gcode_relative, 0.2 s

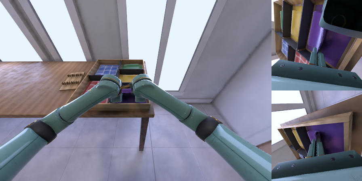R 620 -18 65, 63 4 -78, -78 3 -63, 3. L 619 92 65, 63 -4 -78, -78 -4 -63, 3. Base. Head 0 42. Camera 220 0 447, 74 0 -67, 0 -100 0

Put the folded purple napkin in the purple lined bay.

T1 G91 G1 X-5.4 Y-0.3 Z-6.9 A0.0 B1.8 C0.2 S0.2
T2 G91 G1 X-5.7 Y0.0 Z-6.5 A0.0 B1.8 C-0.1 S0.2
